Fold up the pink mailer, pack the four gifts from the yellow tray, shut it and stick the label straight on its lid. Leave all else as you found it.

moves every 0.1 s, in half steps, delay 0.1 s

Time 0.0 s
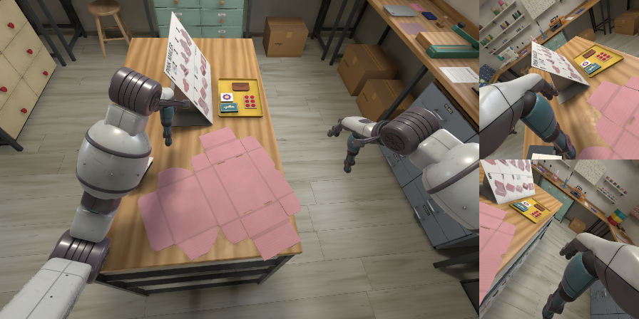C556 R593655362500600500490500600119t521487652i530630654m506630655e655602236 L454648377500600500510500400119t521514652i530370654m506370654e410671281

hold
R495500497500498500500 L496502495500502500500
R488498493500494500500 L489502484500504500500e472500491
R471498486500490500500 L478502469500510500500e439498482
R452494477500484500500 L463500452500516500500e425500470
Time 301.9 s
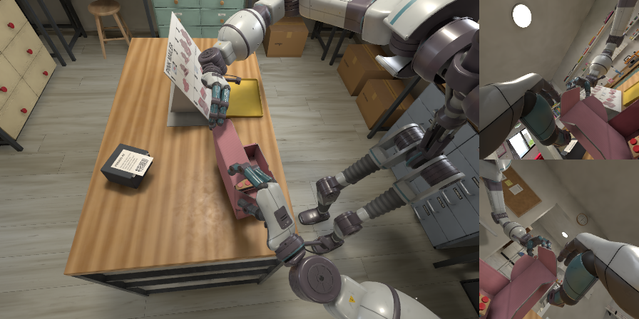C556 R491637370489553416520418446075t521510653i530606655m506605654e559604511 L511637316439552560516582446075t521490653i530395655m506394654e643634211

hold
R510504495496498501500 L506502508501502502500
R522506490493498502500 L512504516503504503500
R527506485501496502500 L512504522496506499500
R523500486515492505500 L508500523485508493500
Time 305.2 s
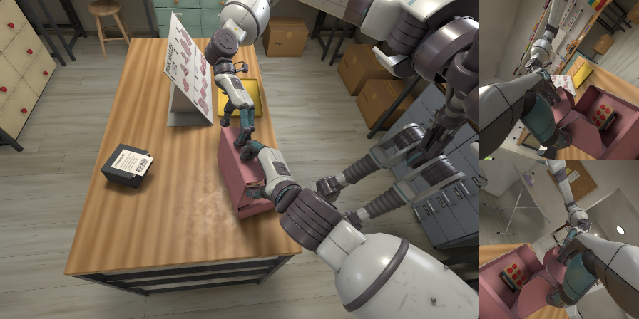C556 R506642363483584448554464424075t522508653i530604655m506604654e551586505 L518642329455584530504536407079t522493653i530394655m506394654e618591208

R534520510501492519500t500505500 L531518515489506517500t500491500i500504500m500502500
R536522511500492521500 L533520516489508517500
R535524508503492520500t500504500 L532522518487510515500
R529526507504492516500t500503500i500501500m500501500 L526524518486508511500
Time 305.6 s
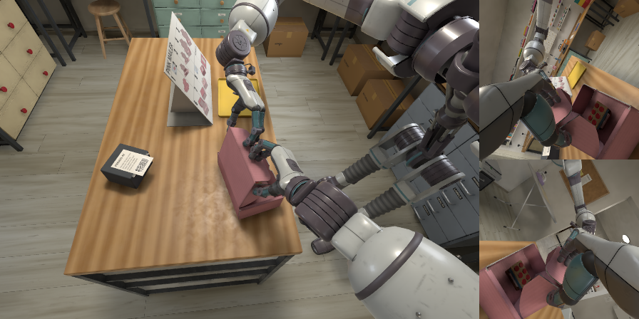C556 R512644365475581447561471426075t522508653i530603655m505604654e555587510 L524645331447581526497528404076t522492653i530396655m505395654e620588207

R516520501 L513518512t499494500
Rt500503500 Lt499495500i500499500m501500500
Rt500504500 L497506503501502498500t499496500i500498500m501499501
Rt500506500i500499500m501499500
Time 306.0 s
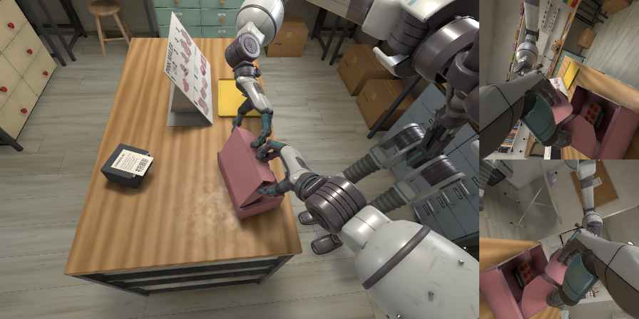C556 R516647366470580447565477428077t522506653i530604655m505605654e557587511 L528647333444580522493522403075t522492653i530397655m505395654e620586207

Rt500507500i500498500 Lt500497501i500498500
hold
Lt500497500
R499508498500498500500t500505500i500501500m500499501 L495506503t500494500i500501500m500501500
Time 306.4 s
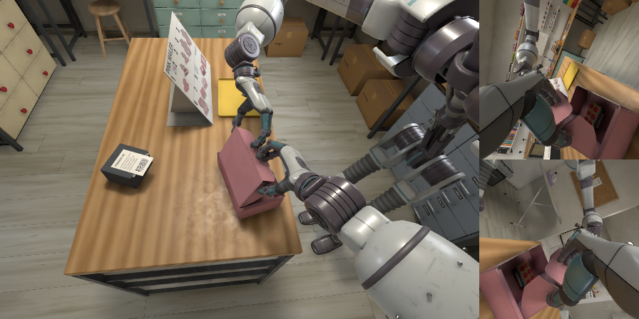C556 R516647366470580447565477428076t522507653i530603655m506605653e557587511 L528647333444580523492522403078t522493653i530395655m506395654e620586207

R506512500501498504500t500504500 L503512505497502503500t500491500i500503500
R516520503499498510500i500502500 L512518508495502509500e498488501
R524528505497498516500t500503500 L521526513492502514500
R527532506496498520500 L525530514490502518500m500502500
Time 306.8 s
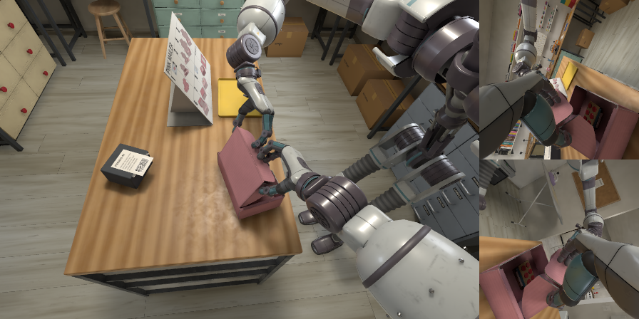C556 R517648366468578447567479429077t522506653i530604655m505605654e558587513 L529648333442579522491520402076t522492653i530397655m506394654e620585207

R527534506499496518500i500501500 L525532514491504516500t500494500i500499500
R525532506499496516500e514500510 L523532513490504514500t500495500m500501500
R522532504502496515500t500505501 L522530511490504512500t500496500i500498500
R519534506502496513500t500506501i500499500 L522534509490504512500t500496500i500498500e506538500
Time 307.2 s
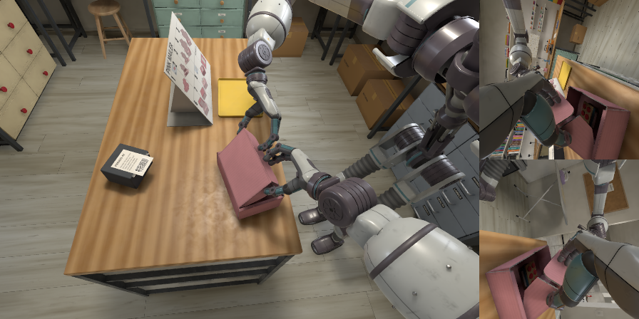C556 R522653368459572444571486431079t521505653i530605655m506605654e563588516 L534653335434573517488512402076t522492653i530397655m506394654e622588206

R517532507502496513500t500509501i500498500m500499500 L520530510490504512500t500496500
R519536508502498515500t500510500i500497500m500498500 L521532513489504509500t500495500
R517536505504498516500 L519534512489504509500t500493500i500501500
R516532503502498513500 L516528511491502510500t500492500i500502500m500501500
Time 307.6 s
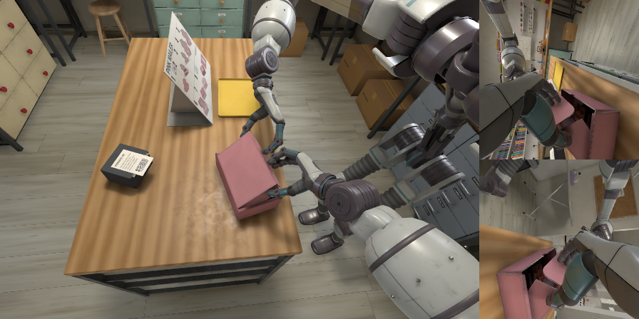C556 R526659370453568444574494432079t522505653i530603655m506606654e565589518 L538659336429569514485504401078t522494653i530395655m506394654e623596206

R511522499 L510520507494502507500
R505512497503500503500
R501504498 Lt499493500i500499500
Lt499494500
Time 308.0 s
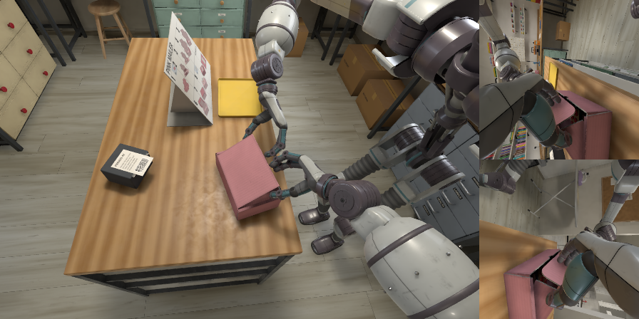C556 R528663370450566444575500433077t522506653i530602655m506605654e566590518 L540663337426566511483498401077t522494653i530397655m506395654e624601207

Rt499508500i500501500 Li500498500
Ri500487500 Lt499495500
Ri501489501 Lt499494500
Ri501489500 Lt499493500i500501500
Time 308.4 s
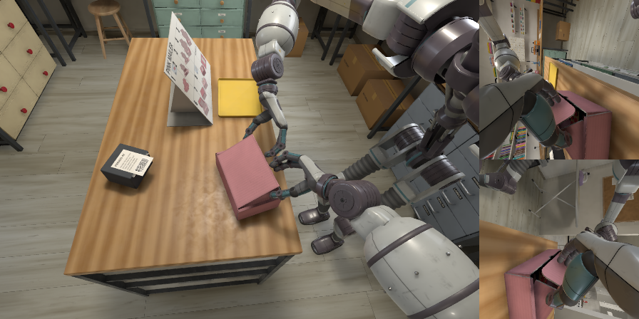C556 R528663370450566444575500433076t523506653i530599655m505605654e566590518 L540663337426566511483498401078t522494653i530395655m506395654e624601207

Ri500488500 Lt499492500
hold
Ri499488499
Ri499486497 Lt499496500i500498500m500499500
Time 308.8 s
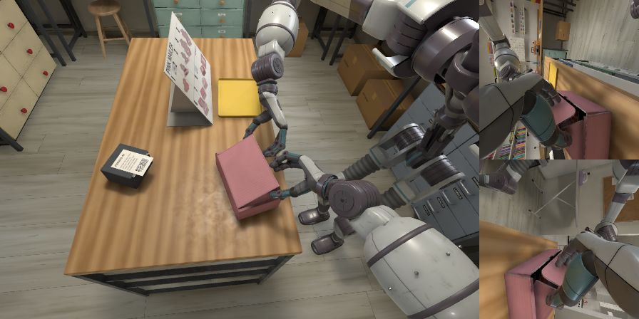C556 R528663370450566444575500433069t522506653i530586656m506604654e566590518 L540664337426566511483498401077t522493653i530396655m506395654e624601207

Lt499495500
hold
Lt499493501
hold
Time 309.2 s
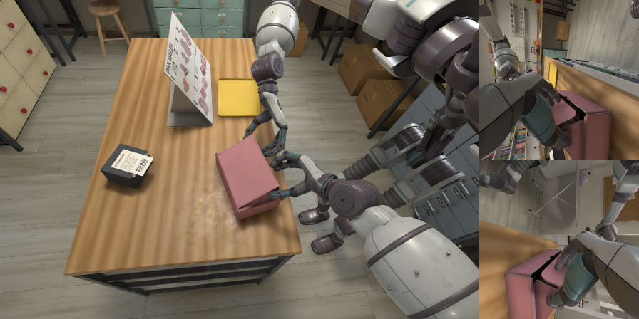C556 R528663370450566444574500433064t522506653i530578654m506603654e565589518 L540663337426566511483498401079t522494653i530394655m506394654e624601207

Lt499492501
Lt499491500
L501500504t499491500
R500508500497500503500 L503504505t499490500
R504514501495500509500 L505510506499502502500
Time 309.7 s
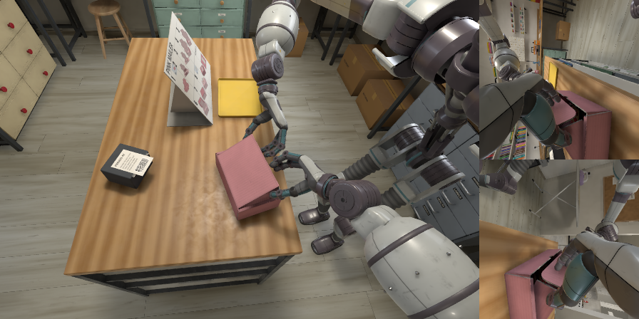C556 R528663370450566444574501433064t522506653i530576654m506603654e565589518 L540663337426566511484498401077t522492653i530394655m506394654e624602207

R506520502495500511500 L507516506t499490500
R508520502497500511500 L506518508
R508522502497500511500 L504518507e507530504
R506520502494500513500 L505516506501500502500t499490499e510534503
